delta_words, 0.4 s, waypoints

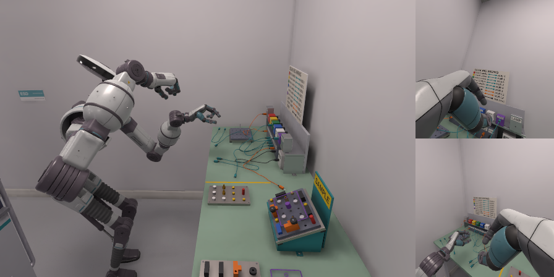R -187 262 1142, 5 78 63, 94 -26 24, 9, tips 21 37 153, 23 79 155, 9 54 92. L 33 486 1430, 86 39 -33, -51 62 -60, 12, tips 21 -35 153, 23 -81 155, 9 -54 93. Base. Camera 786, -1 40 92, 100 4 0

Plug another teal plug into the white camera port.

R right 0 tipaway 0 open 1t500500500i500501500m500500500 L right 65 down 88 near 40 tipnear 9 cw 25 tipleft 5 close 1t500501500i500499500m500500500 B500500500
